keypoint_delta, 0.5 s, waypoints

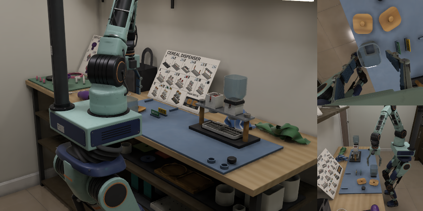R -138 520 1828, 1 100 0, 79 0 61, 100. Base. Camera 669, 0 30 95, 100 -1 0

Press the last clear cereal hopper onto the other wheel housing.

R500525500499499501499500500 B500500500
